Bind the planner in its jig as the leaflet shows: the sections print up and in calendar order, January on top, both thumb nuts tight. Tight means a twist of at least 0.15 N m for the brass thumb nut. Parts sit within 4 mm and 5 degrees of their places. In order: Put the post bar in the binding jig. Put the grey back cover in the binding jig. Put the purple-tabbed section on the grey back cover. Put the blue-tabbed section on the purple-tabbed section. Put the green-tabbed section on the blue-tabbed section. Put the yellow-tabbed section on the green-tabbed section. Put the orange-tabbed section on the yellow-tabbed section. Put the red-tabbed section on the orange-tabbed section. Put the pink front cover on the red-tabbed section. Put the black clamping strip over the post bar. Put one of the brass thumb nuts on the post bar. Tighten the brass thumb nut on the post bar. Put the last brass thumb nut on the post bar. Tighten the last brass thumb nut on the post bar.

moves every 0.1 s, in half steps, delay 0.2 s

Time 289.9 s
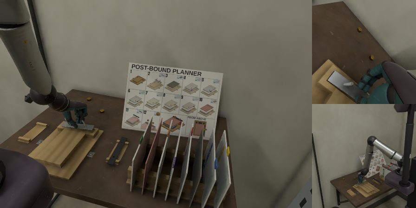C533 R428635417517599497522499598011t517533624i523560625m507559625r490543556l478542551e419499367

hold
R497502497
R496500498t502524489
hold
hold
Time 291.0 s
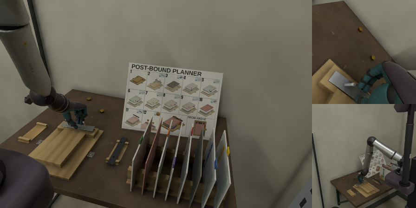C533 R427635417517599498522499598012t516533624i523560625m507560626r490543556l478542551e418499367

Rt500489501i500510501m500512500r500498504l500498504
R503498497t499491501r500499503l500499503
Rm499506500r500498507l501498506
Ri500503500r500500504l501500503
Rr500500504l500500503
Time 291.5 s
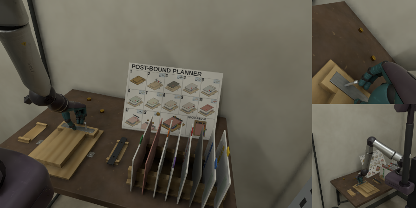C533 R427635417517599498522499598032t516523624i523570626m507571625r490542559l478540554e418499367

Rr500500502l500500502
R502492496r500500502
R502480496
R503444497r500500502l501500501
R507406494500502500500t500501500i500499500r500499501
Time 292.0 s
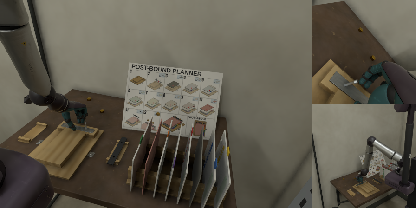C533 R427635417517599497522499598034t515522624i523572626m506571625r490541564l478540558e418499367

R524384480502512501500r500499501
R544386461504522502500m500499500l500499501
R571400440504534502500t500501500i500499500
R589416426503540503500
R599426418503544503500t500505499i500497499m500498499l500500499
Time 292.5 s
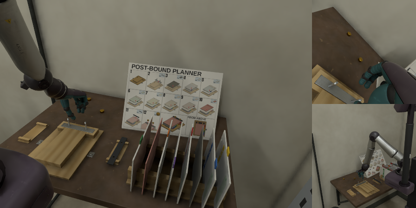C533 R434614412516599497533497594032t515523624i523570626m506570625r490540566l479539560e417482356

R603432413505546502500t500501500i500499500m500499500l501500500
R604434411505546502500t500505499i500497499m500497499l500500499
R604436411505548502500t500501500i500499500m500498500l500500501
R606436412504548502500t500506499i500497499m500497499l500500499
R609440415504548502500t500500501i500499501m500499501l500500501
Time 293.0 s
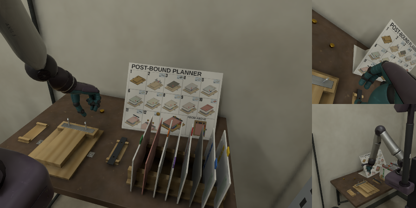C533 R451602397513599497557495582026t515527624i523568625m506568625r490540566l479539559e422470344

R616446419504550502500t500505499i500498500m500498500l500500499
R622454426505550502500t500499501m500499501l500500501
R629466433505550502500t500505499i500498499m500497499l501500500
R636476443505550502500t500497500i500501500m500501500
R641486450503548503500t500504499i500498500m500498499
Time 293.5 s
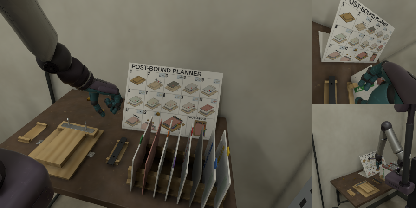C533 R473592382510599496581494558020t515530624i523565625m506565625r490540566l479539560e428462333

R644494458505548502500t500499501m500499501
R645498461505548502500t500505500i500499500m500497500
R646500463505548502500t500500501i500498501
R646500463505548502500t500505499i500498500m500497499
R646500463504548502500t500499500m500499500
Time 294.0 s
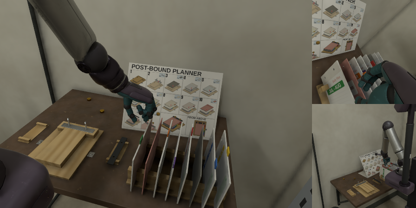C533 R503591373506600497596495526016t515533624i523564625m506563625r490540566l479539559e437464337

R646500463504548502500t500503499m500498500
R644500462504548502500t500498500i500501500m500501500
R644500464505548502500t500503500i500499500m500499500
R639504464505546502500t499499501
R617524470505538502500t500504499m500497499
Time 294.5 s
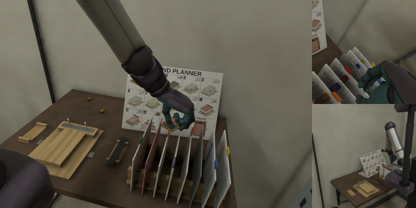C533 R528591367504600498600496497013t515534624i523562625m506562625r490540566l479539559e455468339

R590544477504528502500t500498501m500499501
R552544486503518499500t501505499i500498500m500498500
Rt501510497i500496499m500496499r500500497l500500498
Rt500498500i501500500m500501500r500500501l500500501
Rr500500501l500500501
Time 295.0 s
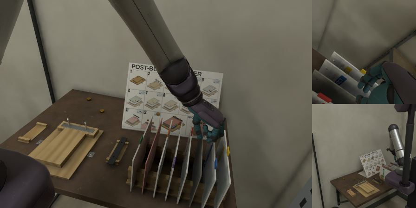C533 R545597363502600499597498478005t516538623i523559625m506559625r490540565l479539559e469476341

Ri500502501l500500501
hold
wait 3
R496498498
hold
hold
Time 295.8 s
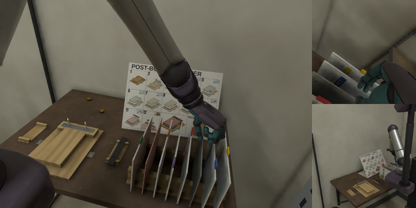C533 R546597363503600499597497477012t515533624i523560625m506561625r490540566l479539560e469476342

hold
hold
R497530497e500524524
R498558495e503544546
R498568495e504552550
R498554495e503542541
